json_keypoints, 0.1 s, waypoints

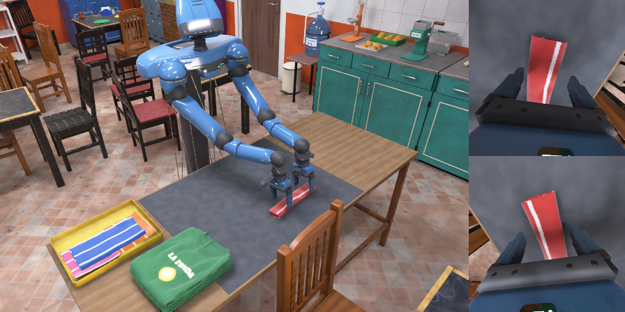R 746 -106 855, 16 0 -99, -99 0 -16, 88. L 747 55 856, 15 0 -99, 99 0 15, 88. Base. Camera 1590 -1090 1981, -64 53 -56, 66 75 -3
{"right": {"points": [727.2, -106.4, 973.5, 799.2, -106.8, 863.3, 692.6, -106.2, 846.5]}, "left": {"points": [728.0, 55.0, 974.1, 800.0, 54.6, 863.9, 693.1, 55.1, 847.2]}, "base": [0.0, 0.0, 0.000]}

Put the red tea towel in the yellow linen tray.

{"right": {"points": [727.0, -106.4, 958.1, 799.6, -106.8, 848.3, 693.1, -106.2, 831.0]}, "left": {"points": [727.1, 53.9, 958.3, 799.7, 53.8, 848.5, 692.9, 54.3, 831.2]}, "base": [0.2, 0.0, 0.000]}
